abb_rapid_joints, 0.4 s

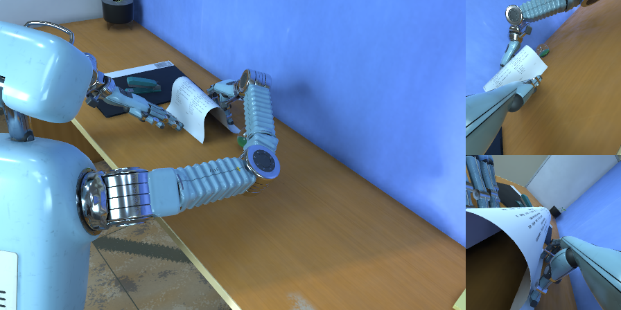R joints 73 64 -23 69 85 -61 -31, 780 -282 17, 10 -8 -99, 79 61 3, 90, tips 16 35 127, 25 142 127, 6 142 127, -11 143 122, -27 146 106. L joints 91 47 -50 100 77 -68 7, 610 -62 0, -8 15 -99, -45 88 17, 54, tips 58 -141 60, 29 -204 87, 5 -218 91, -19 -206 88, -44 -173 82. Torso joints 127. Camera -467 -413 750, 81 5 -58, 13 -99 9
T_ROB_R: MoveAbsJ [72.6,63.8,-23.1,69.5,84.6,-61.0,-30.5], vmax, fine, tool0;
T_ROB_R: g_MoveTo 90.2;
T_ROB_R: Set_thumb [16.2,35.4,126.8];
T_ROB_R: Set_index [25.0,142.2,127.3];
T_ROB_R: Set_middle [6.2,142.2,127.5];
T_ROB_R: Set_ring [-11.3,143.1,122.1];
T_ROB_R: Set_little [-27.1,145.8,106.0];
T_ROB_L: MoveAbsJ [91.0,46.6,-50.3,100.3,77.4,-68.1,7.1], vmax, fine, tool0;
T_ROB_L: g_MoveTo 53.9;
T_ROB_L: Set_thumb [57.8,-140.5,60.3];
T_ROB_L: Set_index [28.9,-204.0,87.3];
T_ROB_L: Set_middle [4.6,-217.8,91.4];
T_ROB_L: Set_ring [-19.5,-206.0,87.8];
T_ROB_L: Set_little [-44.2,-173.1,81.6];
Set_torso [126.6];

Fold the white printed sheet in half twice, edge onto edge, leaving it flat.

T_ROB_R: MoveAbsJ [71.8,63.7,-22.7,69.4,85.0,-60.4,-31.2], vmax, fine, tool0;
T_ROB_R: g_MoveTo 90.7;
T_ROB_R: Set_thumb [16.7,35.2,126.8];
T_ROB_R: Set_index [24.6,142.2,127.3];
T_ROB_R: Set_middle [6.1,142.1,127.5];
T_ROB_R: Set_ring [-11.3,143.1,121.9];
T_ROB_R: Set_little [-27.1,146.0,105.9];
T_ROB_L: MoveAbsJ [96.1,38.5,-53.2,86.9,77.4,-67.0,2.9], vmax, fine, tool0;
T_ROB_L: g_MoveTo 52.8;
T_ROB_L: Set_thumb [57.3,-140.7,60.2];
T_ROB_L: Set_index [28.8,-204.1,87.2];
T_ROB_L: Set_middle [4.1,-216.2,94.1];
T_ROB_L: Set_ring [-19.3,-206.6,87.2];
T_ROB_L: Set_little [-44.9,-175.4,76.6];
Set_torso [125.7];
